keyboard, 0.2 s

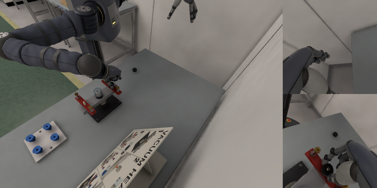R -136 470 433, 0 100 0, 34 0 94, 3, tips 0 34 125, 29 59 126, 6 45 69, -10 42 62, -21 41 56. L 209 274 717, 0 100 0, -97 0 23, 96, tips 15 12 123, 21 -106 124, 4 -106 125, -13 -107 122, -28 -104 102. Base. Camera 587, 2 78 62, 100 -3 0

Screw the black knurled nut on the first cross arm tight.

R> x3 thumb 2 -1 0 index -3 2 -1
